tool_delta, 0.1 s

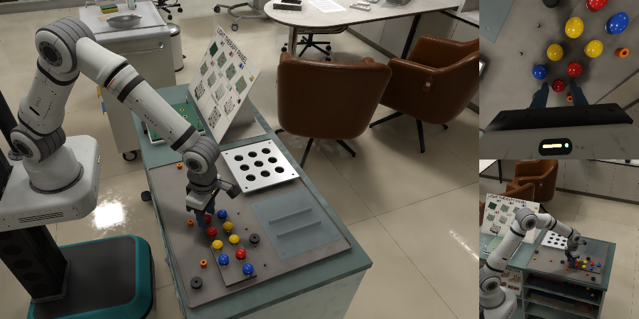R -82 745 601, 0 100 0, -39 0 -92, 42. Base. Camera 781, 1 66 75, 100 -1 0

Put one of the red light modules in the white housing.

R500500505
